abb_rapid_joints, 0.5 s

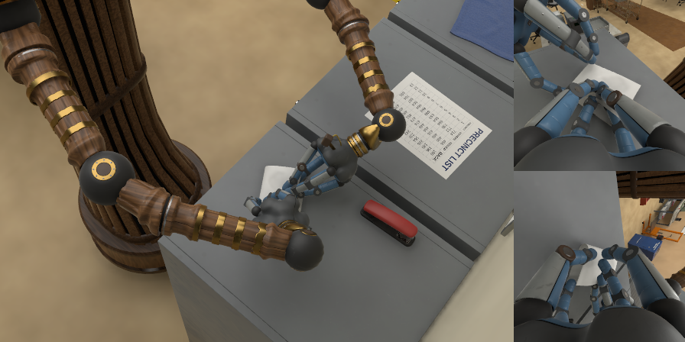R joints 21 83 -90 49 122 -108 -76, 732 -112 59, -60 35 -72, -13 84 52, 10, tips 0 -20 179, 20 0 179, 0 10 179, -91 -1 178. L joints 28 72 -87 62 -42 77 -141, 743 -26 44, -35 -83 -43, -81 5 58, 0, tips 0 5 182, 11 -2 182, -3 -11 183, -15 -3 181. Torso joints 703. Camera 1063 -602 1362, -28 37 -89, 76 65 4
T_ROB_R: MoveAbsJ [21.5,82.7,-89.6,48.9,122.3,-107.7,-76.0], vmax, fine, tool0;
T_ROB_R: g_MoveTo 9.8;
T_ROB_R: Set_thumb [0.0,-19.8,179.0];
T_ROB_R: Set_index [20.0,-0.4,179.1];
T_ROB_R: Set_middle [0.0,9.6,178.8];
T_ROB_R: Set_ring [-90.9,-0.9,177.9];
T_ROB_L: MoveAbsJ [28.4,72.0,-87.1,62.4,-42.2,77.1,-140.7], vmax, fine, tool0;
T_ROB_L: g_MoveTo 0.0;
T_ROB_L: Set_thumb [0.0,5.4,181.7];
T_ROB_L: Set_index [11.5,-1.8,181.8];
T_ROB_L: Set_middle [-3.3,-11.4,182.6];
T_ROB_L: Set_ring [-15.0,-3.3,181.3];
Set_torso [702.8];

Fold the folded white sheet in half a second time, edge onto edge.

T_ROB_R: MoveAbsJ [28.1,80.2,-88.0,59.4,123.1,-99.1,-62.9], vmax, fine, tool0;
T_ROB_R: Set_thumb [0.0,-20.1,179.4];
T_ROB_R: Set_index [19.8,-0.4,179.1];
T_ROB_R: Set_middle [0.0,9.6,179.0];
T_ROB_R: Set_ring [-82.4,-3.3,179.6];
T_ROB_L: MoveAbsJ [28.3,72.1,-87.1,62.0,-42.5,76.4,-140.2], vmax, fine, tool0;
T_ROB_L: Set_thumb [0.0,-21.1,165.5];
T_ROB_L: Set_index [-24.1,0.0,156.1];
T_ROB_L: Set_middle [-0.2,25.4,157.1];
T_ROB_L: Set_ring [19.9,0.0,157.5];
